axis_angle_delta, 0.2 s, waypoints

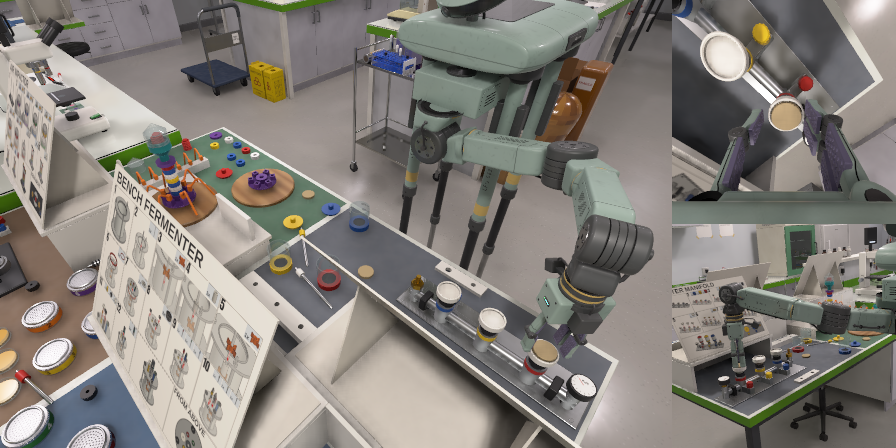R 590 490 126, 0 0 -100, -71 71 0, 52. Base. Camera 1098 486 729, -52 -54 -66, -71 70 -2

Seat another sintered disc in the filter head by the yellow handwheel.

position: -1.8 -13.2 0.8; rotation: -0.98 -0.09 -0.17 0.2; gripper: 5.6
base: -0.1 0.0 0.0
